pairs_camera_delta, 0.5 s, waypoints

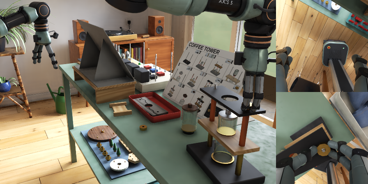R 282 29 722, 0 94 35, -20 35 -92, 21, tips 0 -18 142, 12 20 144, -12 20 144. L -424 -133 1290, 0 94 35, 77 23 -60, 126, tips 0 75 145, 12 -74 147, -12 -74 147. Base. Camera 525, 0 -93 -36

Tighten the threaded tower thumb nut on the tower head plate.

R: position x=-1 y=+0 z=-2 rotation rx=-0.1 ry=-23.5 rz=-8.9 grip=+29 thumb thumb_x=+0 thumb_y=-18 thumb_z=+4 index index_x=+0 index_y=+9 index_z=+3 middle middle_x=+0 middle_y=+9 middle_z=+3 | L: position x=-1 y=+0 z=-1 rotation rx=+0.0 ry=+0.0 rz=-0.1 | base forward=+0 left=+0 turn_left=+0.0
